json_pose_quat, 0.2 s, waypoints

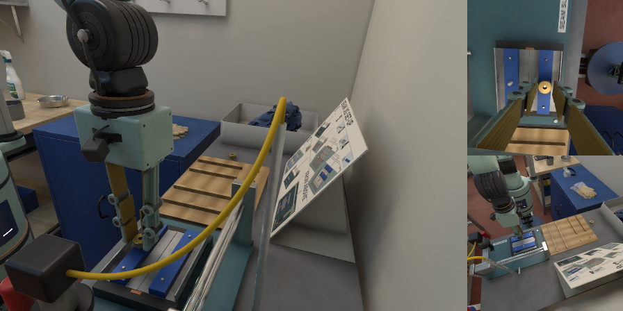R 638 -38 78, 0 0 -100, -100 8 0, 34. Camera 899 -373 439, -23 87 -44, 96 28 5
{"arm": {"position": [0.638, -0.038, 0.078], "rotation": [0.001, 0.677, -0.736, 0.000], "gripper": 0.034}}

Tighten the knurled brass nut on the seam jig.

{"arm": {"position": [0.637, -0.038, 0.078], "rotation": [0.001, 0.877, -0.481, 0.000]}}
